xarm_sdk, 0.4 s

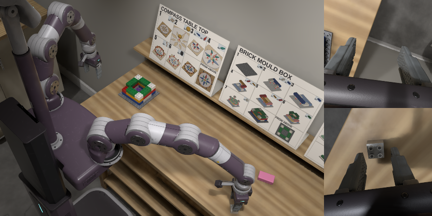R 342 -644 61, 1 1 -100, 69 72 1, 42. L 392 311 131, 0 0 -100, -20 98 0, 70. Base. Camera -408 -893 1448, 49 44 -75, 68 -73 2
right.set_servo_cartesian([341.7, -644.2, 61.2, 179.2, -0.1, 136.2])
right.set_gripper_position(380)
left.set_servo_cartesian([391.9, 310.9, 131.0, -179.8, 0.1, -168.7])
left.set_gripper_position(637)
base.move(0.0, 0.0, 0.0)

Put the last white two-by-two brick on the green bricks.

right.set_servo_cartesian([341.5, -649.3, 49.7, 179.6, 0.2, 136.3])
left.set_servo_cartesian([391.9, 311.2, 130.8, -179.8, 0.0, -168.6])
base.move(0.0, -0.1, 0.0)
